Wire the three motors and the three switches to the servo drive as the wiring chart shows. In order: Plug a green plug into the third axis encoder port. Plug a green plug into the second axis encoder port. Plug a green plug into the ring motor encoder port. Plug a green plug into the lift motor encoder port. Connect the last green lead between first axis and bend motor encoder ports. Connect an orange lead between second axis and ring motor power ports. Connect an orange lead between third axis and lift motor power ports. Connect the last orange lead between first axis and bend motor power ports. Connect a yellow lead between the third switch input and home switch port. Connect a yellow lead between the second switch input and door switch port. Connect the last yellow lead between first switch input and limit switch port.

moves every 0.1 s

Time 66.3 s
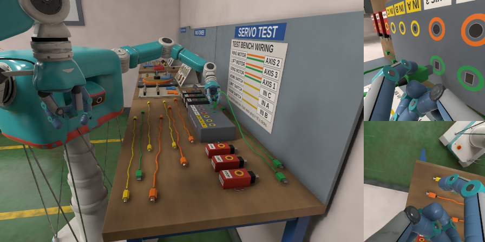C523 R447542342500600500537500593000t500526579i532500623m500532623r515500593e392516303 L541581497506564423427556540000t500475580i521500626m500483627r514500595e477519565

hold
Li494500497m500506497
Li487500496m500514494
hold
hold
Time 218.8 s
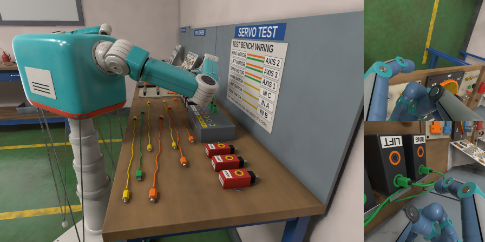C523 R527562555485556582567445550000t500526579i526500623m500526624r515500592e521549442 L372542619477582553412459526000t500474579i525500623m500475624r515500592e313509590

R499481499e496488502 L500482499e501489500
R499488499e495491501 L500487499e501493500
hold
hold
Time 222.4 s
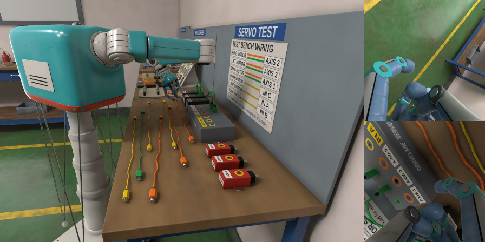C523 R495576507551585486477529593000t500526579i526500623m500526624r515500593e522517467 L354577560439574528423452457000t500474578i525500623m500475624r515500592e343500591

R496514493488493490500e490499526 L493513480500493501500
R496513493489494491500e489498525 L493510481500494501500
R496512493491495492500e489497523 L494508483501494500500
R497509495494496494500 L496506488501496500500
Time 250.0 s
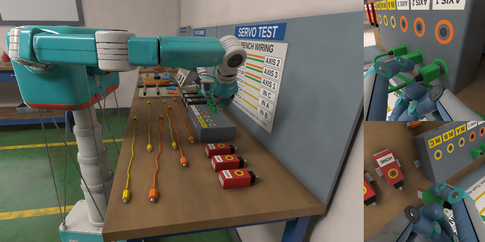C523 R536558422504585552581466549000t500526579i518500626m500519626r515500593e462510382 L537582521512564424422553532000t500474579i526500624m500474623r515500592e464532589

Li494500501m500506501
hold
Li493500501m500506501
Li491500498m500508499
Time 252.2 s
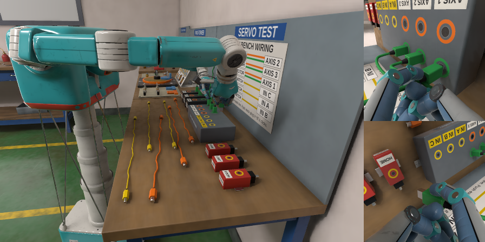C523 R536558421504585552581466549000t500526579i518500626m500519626r515500593e462510382 L537581521513564424422554532000t500475579i511500623m500486624r515500593e464532589

hold
hold
L498502501
hold
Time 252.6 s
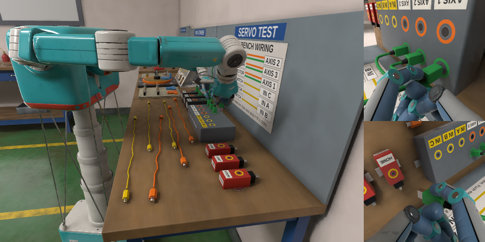C523 R536558421504585552581466549000t500526579i518500626m500519626r515500592e462510382 L537581521513564424422554532000t500474579i511500623m500486624r515500593e464532589

L499503501
hold
hold
L499504501
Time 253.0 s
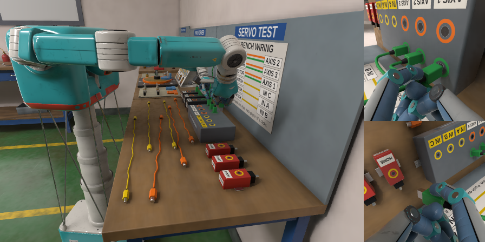C523 R536558421504585552581466549000t500526579i518500626m500519626r515500593e462510382 L537581521513563424422554532000t500475579i511500623m500486624r515500592e464533588

L499505501
hold
L498506500
L498507500
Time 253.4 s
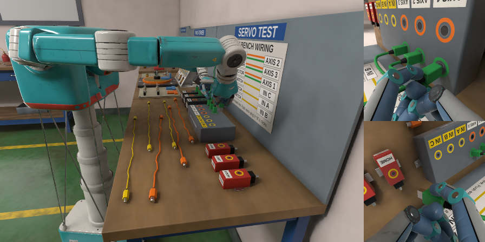C523 R536558421504585552581466549000t500526579i518500626m500519626r515500593e462510382 L537582521513563424422554531000t500475579i511500623m500486624r514500593e465533588

L498507501
L498507501
hold
L497508501
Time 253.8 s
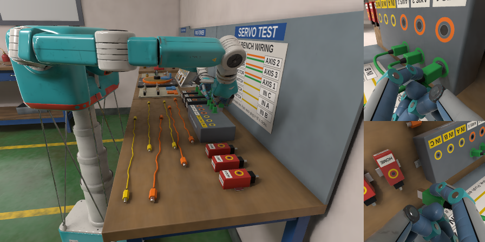C523 R536558421504585552581466549000t500526579i518500626m500519626r515500592e462510382 L538582521513563423422554531000t500474579i511500623m500486624r515500593e465533588

hold
L497509501m500513494
Lm500514493
L497509501
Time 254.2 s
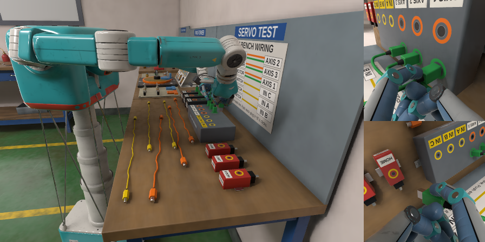C523 R536558421504585552581466549000t500526579i518500626m500519626r515500593e462510382 L537583521513563423422554531000t500474579i512500624m500486624r515500593e465534588

Lm500513494
L497507501m500511496
L497508501m500512495
L498509502m500511496
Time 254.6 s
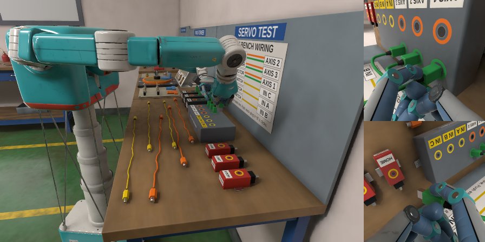C523 R536558421505585552580466549000t500526579i518500626m500519626r515500592e462510382 L537583520513563423422554531000t500474579i512500624m500485624r515500593e464534588

L498509502
L497510502
L497511502502500501500m500511496
L500499500500500500500
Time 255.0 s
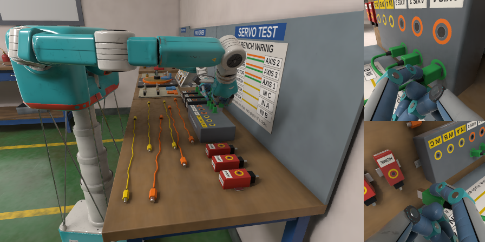C523 R536558421505585552580466549000t500526579i518500626m500519626r515500593e462510382 L537583520514563423422555531000t500474579i512500624m500485624r515500592e464534588

hold
hold
R499498500 Lm500511496
Lm500512495
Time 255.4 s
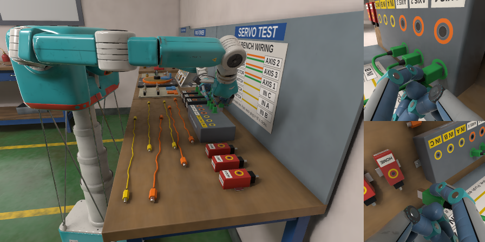C523 R536558421504585552581466549000t500526579i518500626m500519626r515500593e462510382 L537583520513562423422555531000t500475579i511500623m500486624r514500593e464535588

L500501501m500513494
hold
hold
hold
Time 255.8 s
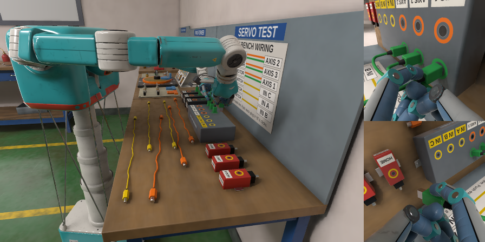C523 R536558421504585552581466549000t500526579i518500626m500519626r515500592e462510382 L538583520513562423422555531000t500474579i511500623m500486624r515500593e464535588

hold
hold
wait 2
Li500500498m500504497
Li506500500m500494500
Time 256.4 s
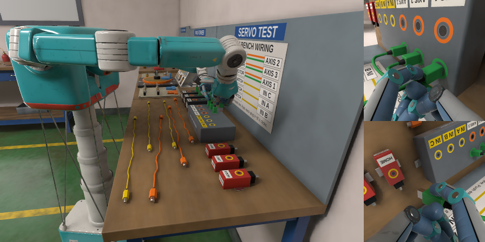C523 R536558421504585552581466549000t500526579i518500626m500519626r515500593e462510382 L538583520513562423422555531000t500475579i511500623m500486624r514500593e464535588

Lm500494499
Li506500499m500493499
Li506500499m500492500
Li507500500m500491501
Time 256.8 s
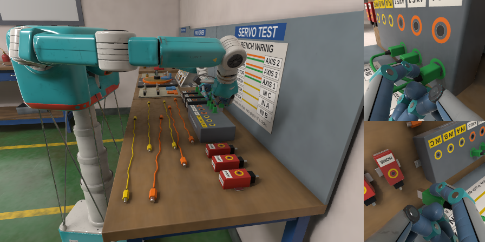C523 R536558422504585552581466549000t500526579i518500626m500519626r515500592e462510382 L538584521513563423422555531000t500474579i518500622m500478623r515500593e464535588

Li509500501
Li508500501
Lm500498500
hold
